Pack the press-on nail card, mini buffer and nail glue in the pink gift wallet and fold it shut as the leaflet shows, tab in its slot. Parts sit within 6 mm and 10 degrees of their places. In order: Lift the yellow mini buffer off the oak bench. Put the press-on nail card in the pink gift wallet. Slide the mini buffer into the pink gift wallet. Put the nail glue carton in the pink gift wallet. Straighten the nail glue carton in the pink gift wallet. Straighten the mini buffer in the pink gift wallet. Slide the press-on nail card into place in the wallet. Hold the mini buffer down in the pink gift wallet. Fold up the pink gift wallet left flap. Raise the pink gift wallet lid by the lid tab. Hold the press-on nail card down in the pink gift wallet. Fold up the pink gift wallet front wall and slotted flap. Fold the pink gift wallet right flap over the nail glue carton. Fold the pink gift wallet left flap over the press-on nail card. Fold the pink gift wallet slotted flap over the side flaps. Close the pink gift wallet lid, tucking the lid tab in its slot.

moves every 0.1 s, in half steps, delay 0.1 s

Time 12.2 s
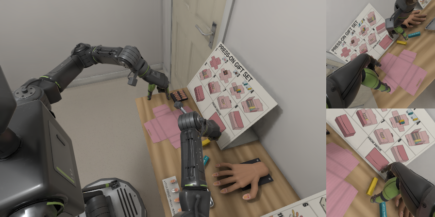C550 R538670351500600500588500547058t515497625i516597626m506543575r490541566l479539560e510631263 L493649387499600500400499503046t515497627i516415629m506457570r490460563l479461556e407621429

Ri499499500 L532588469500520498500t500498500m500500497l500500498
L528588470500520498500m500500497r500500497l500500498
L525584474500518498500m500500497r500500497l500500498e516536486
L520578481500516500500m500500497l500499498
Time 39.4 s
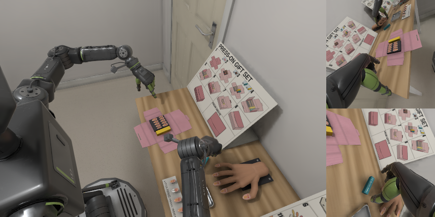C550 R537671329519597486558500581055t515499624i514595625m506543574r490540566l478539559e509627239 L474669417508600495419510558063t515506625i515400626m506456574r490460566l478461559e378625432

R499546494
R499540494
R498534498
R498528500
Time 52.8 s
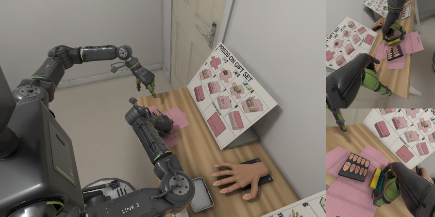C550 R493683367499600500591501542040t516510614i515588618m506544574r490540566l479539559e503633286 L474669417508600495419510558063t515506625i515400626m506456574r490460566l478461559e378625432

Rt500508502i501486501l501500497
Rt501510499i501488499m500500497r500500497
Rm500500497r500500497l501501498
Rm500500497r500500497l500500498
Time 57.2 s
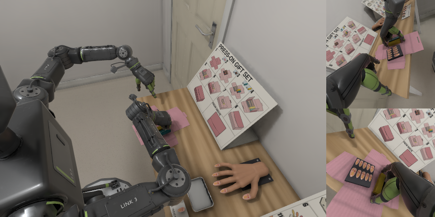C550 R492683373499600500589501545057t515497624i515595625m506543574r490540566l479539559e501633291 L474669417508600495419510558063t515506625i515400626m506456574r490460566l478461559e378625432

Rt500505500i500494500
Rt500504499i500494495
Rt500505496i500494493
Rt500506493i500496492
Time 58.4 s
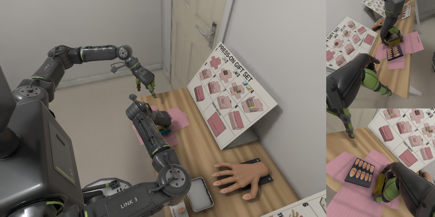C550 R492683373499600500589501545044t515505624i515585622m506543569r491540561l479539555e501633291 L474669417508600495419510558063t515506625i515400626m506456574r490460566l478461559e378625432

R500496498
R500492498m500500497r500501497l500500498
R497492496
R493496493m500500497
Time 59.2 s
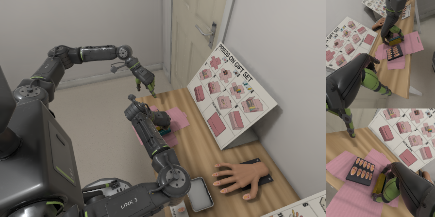C550 R491683373499600500589501545044t516506624i515585622m506544563r490542557l479541552e501633291 L474669417508600495419510558063t515506625i515400626m506456574r490460566l478461559e378625432

hold
hold
Rt500506500i501494500
Rt499500500i500499500l500500501
Rt500498501i500502504
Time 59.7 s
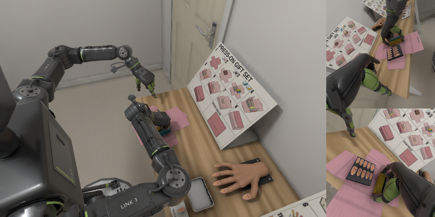C550 R491683373499600500589501545045t516505624i515586622m506544563r490542556l478542551e501633291 L474669417508600495419510558063t515506625i515400626m506456574r490460566l478461559e378625432

Rt501496501i500504504
Rt501490501i500511503m500499503r500499502l501499502
Rt500490500i500511500m500500506r500497503l501498503
Ri500508499m500499507r500498506l500500503
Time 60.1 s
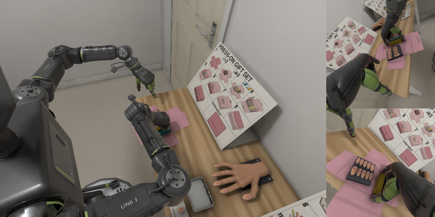C550 R491683373499600500589501545058t516497625i515596626m506544565r490542557l478541553e501633290 L474669417508600495419510558063t515506625i515400626m506456574r490460566l478461559e378625432

Rm500500506r500499504l500499504
Rt499499500m500500505r500500503l500500503
Rr500500502
R500490498m500500502r500500502l500500502
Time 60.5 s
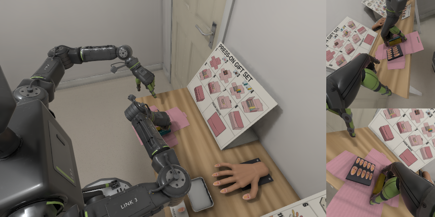C550 R491683373499600500589501545065t515492624i515601625m506544573r490540563l478540557e501633290 L474669417508600495419510558063t515506625i515400626m506456574r490460566l478461559e378625432

R500476500r500500502
R500468502r500500502e501478508
R497468508500498500500l501500501
R491476521500492500500
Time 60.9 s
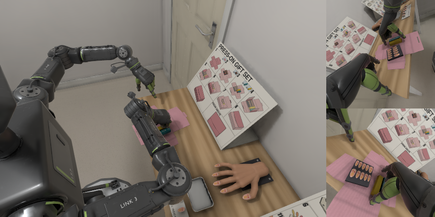C550 R491678373499600500589501545065t515492624i515601625m506543574r490540565l478540559e501631291 L474669417508600495419510558063t515506625i515400626m506456574r490460566l478461559e378625432

R485492538500484500500l501499501
R481502551500480500500
R479504555502478500500
R482508545502482500500
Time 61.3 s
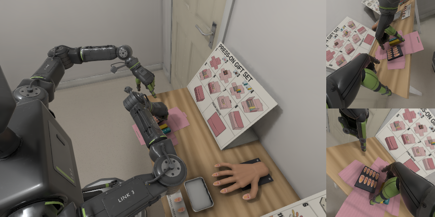C550 R488677383499600500583501556065t515492624i515601625m506543574r490540566l479539560e498629297 L474669417508600495419510558063t515506625i515400626m506456574r490460566l478461559e378625432

R487516526502490500500
R493522511502496500500
R498524500
R499516496e498502502
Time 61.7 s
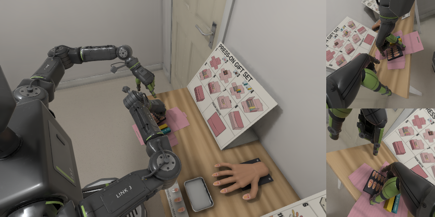C550 R486681389499600500579501561065t515492624i515601625m506543574r490540566l479539560e495631301 L474669417508600495419510558063t515506625i515400626m506456574r490460566l478461559e378625432

R499508496500500500500
hold
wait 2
Rt500504500i500496500
hold
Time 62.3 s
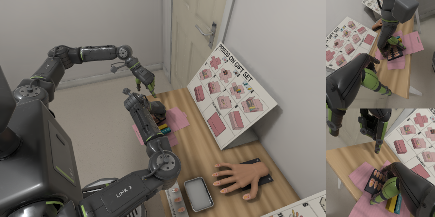C550 R486683388499600500579501561065t515492624i515601625m506543574r490540566l479539560e495631301 L474669417508600495419510558063t515506625i515400626m506456574r490460566l478461559e378625432

Rt500504500i500496500
Rt500504500i500496500
Rt500504500i500495500
Rt500504500i500495500
R499494496t500504500i500495499
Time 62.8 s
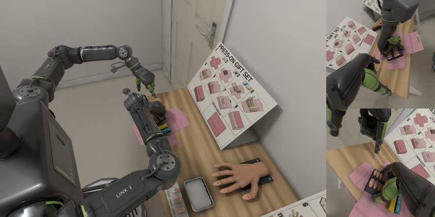C550 R486683388499600500579501561053t515500625i515593625m506543574r490540566l479539560e495631301 L474669417508600495419510558063t515506625i515400626m506456574r490460566l478461559e378625432

R499490496t500503499i500495496
R499490492500508500500t500502500i500497500
R500494484500518500500t500508501i500493502m500500498r500501498l500500498
R501496478500524500500t500514501i500488503m500500497r500500497l500500497
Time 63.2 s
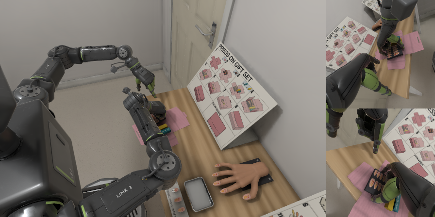C550 R486682387499600500583501556051t515501624i515591625m506543574r490540565l479539559e495631301 L474669417508600495419510558063t515506625i515400626m506456574r490460566l478461559e378625432

R501498476500524500500i501487502m500500497r500500497l501500497
R499502480500518500500t500514500i501485500m500500497r500500497l501501497
R501504490t501514500m500500497r500500497
R499504496i501486500m500500497r500500497l500500498
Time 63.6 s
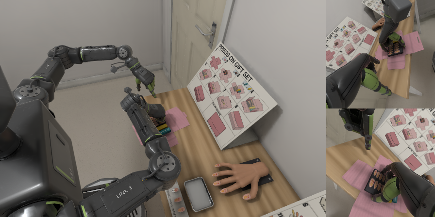C550 R486682383499600500589501545050t515502624i515590626m506544570r490540562l479540556e495632301 L474669417508600495419510558063t515506625i515400626m506456574r490460566l478461559e378625432

R500502498m500500497r500500497l500500498
hold
Rm500500497r500501498l500501498
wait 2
Rt500507500i500493500
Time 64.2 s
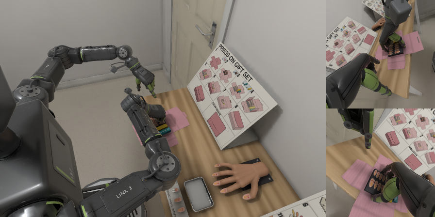C550 R486683383499600500589501545050t515502624i515590625m506544565r491541558l479540552e495632301 L474669417508600495419510558063t515506625i515400626m506456574r490460566l478461559e378625432

Rt500499500i500499500m500500501r500499501l500500501
Rt500498500i500502500
Rt500496500i500504500
Rt500492500i500511500m500500503r500500502l500500501
Rt500493500m500500505l500500502
Rm500500506r499501504
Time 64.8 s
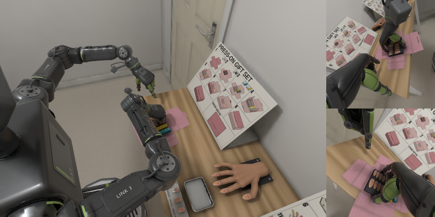C550 R486683383499600500589501545059t515496624i515596626m506544566r491540559l478540553e495632301 L474669417508600495419510558063t515506625i515400626m506456574r490460566l478461559e378625432

Rm500500505r499500504l500500502
Rt500501500r500500504
Rm500500502r500500502l500500502
R500488498r500500502
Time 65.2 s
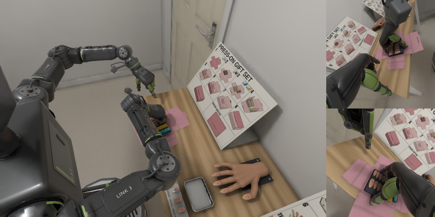C550 R486683383499600500589501545065t515492624i515601625m506543573r490540564l478540556e495632301 L474669417508600495419510558063t515506625i515400626m506456574r490460566l478461559e378625432

R498474498m500500501l500500502
R499462496
R501456490
R509458477
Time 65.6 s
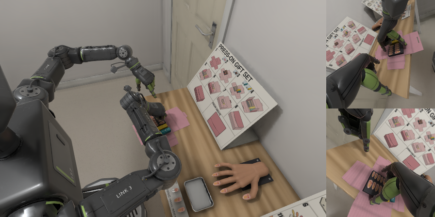C550 R486679383499600500589501545064t515493624i515600625m506543574r490540566l478540558e495630301 L474669417508600495419510558063t515506625i515400626m506456574r490460566l478461559e378625432

R519470459l501499501e524482468
R523478448e529484458
R525482444
R518488455
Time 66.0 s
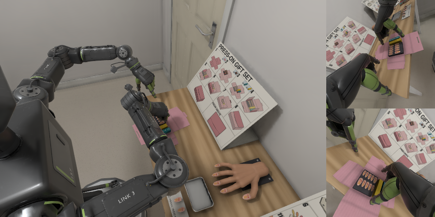C550 R490672376499600500589500545064t515493624i515600625m506543574r490540566l479540559e500627294 L474669417508600495419510558063t515506625i515400626m506456574r490460566l478461559e378625432

R509494475
hold
hold
hold
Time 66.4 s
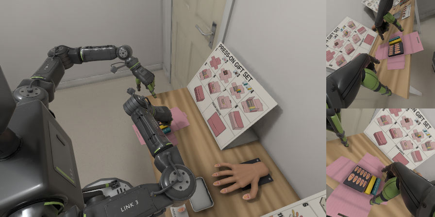C550 R493670370499600500589501545064t515493624i515600625m506543574r490540566l479539559e503626288 L474669417508600495419510558063t515506625i515400626m506456574r490460566l478461559e378625432

R499498496
hold
R498498498499488494500t500506500i500497500 L501500494500504500500t500491499i500510499
R494500499498464484500i500497500 L505506489500512502500t500490499
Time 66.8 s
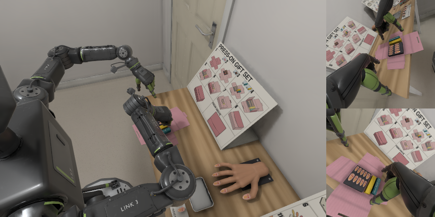C550 R493671370500600500589500546064t515493624i515600625m506543574r490540566l479539559e504626288 L474669417508600495419510558062t516506625i515401626m506456574r490460566l478461559e378626432

R492502499497448476500t500505500 L506510487502516502500t500491496i500509494
R492504499496442474500t500505500e513484474 L508510487502518500500t499492492i500512482
R492504499496442474500t500505499e511482476 L508510487500520500500t500489484i500511484
R492504499496442474500t500505497i500507498e511482474 L506512485500518500500t500490486i501509489
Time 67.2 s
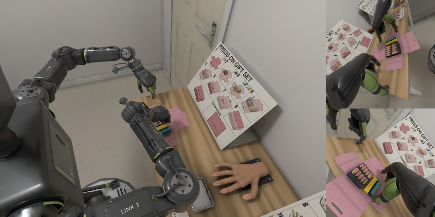C550 R492671370515599500568490573054t515500624i515593627m506543574r490540566l479539559e506624284 L476672415507600495426509566042t515493621i515417618m506456574r490460566l478461559e382627432

R492504499497442476500t500506494i500509498 L506512483502518500500t501489490i501508497
R492502499497444476500t500505493 L504512485502518500500t501491496i501505499
R494502497497444476500 L506512485500518500500t501496499i501504500
R494504497497442476500t500505491 L506510485500518502500t500498500i500502500
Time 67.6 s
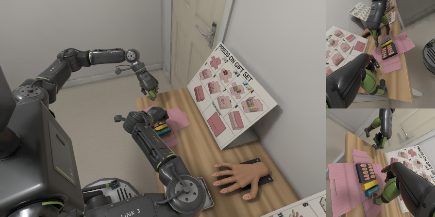C550 R491672371532594508528483595048t515508619i515599626m506543574r490540566l479539559e508621278 L477675413506600494436508576022t516479607i517428607m506456574r490460566l478461559e387629432

R494504497497442476500t500506491e508476471 L508510483500518502500t500499500
R493504495496442474500t501507492 L506510485502518500500
R494504497497444476500t501505496 L504512487502518500500t500501500i500502500
R494504497495448478500t501508498 L504512487500518500500t500498499i501504499m500500498r500500498l501500498
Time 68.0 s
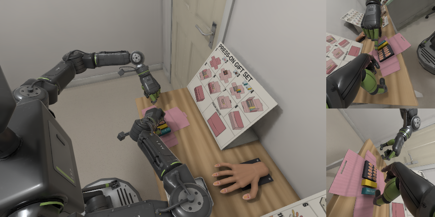C550 R490673371544587522481485597042t516515609i515601625m506543574r490540566l479539559e510616272 L479678410504600494447508584019t517477606i517430607m506456574r490460566l478461559e393631431

R497500496498460482500t501507499 L502508488500514500500t500499500i500499500m500501500r500500501l501500500
R497498496499478490500 L501504492m500500501r500500501l500500501
R499498496499492496500t500501500 L499500496500502500500m500500501r500500501
R500498498500498500500
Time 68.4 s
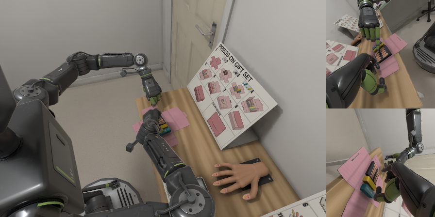C550 R489674371546582534452491587034t517523607i515601625m506543574r490540566l479539559e510610270 L480680408504600493455508589018t517476606i517431607m506457574r490460566l479461559e396633430

hold
Rt499497500i500497501
Rt500505498i500482503m500500498r500501498l500500499
Rt500501500i500497500m500500501r500501500l500500501
